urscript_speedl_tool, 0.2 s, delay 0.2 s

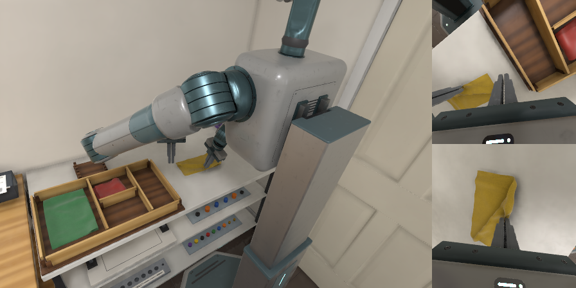R 50 829 1012, -24 95 21, 61 32 -73, 3. L -132 742 918, 1 100 0, -98 1 -20, 4. Base. Camera 855, 7 56 83, 99 -12 0

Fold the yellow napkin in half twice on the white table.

speedl(in_tool([-0.001, 0.007, 0.005, 0.02, 0.00, -0.05]), a=5) # right
rq_move(218) # right
speedl(in_tool([0.000, 0.000, 0.000, 0.00, 0.00, 0.00]), a=5) # left
rq_move(241) # left
set_base([0.000, 0.000, 0.00])
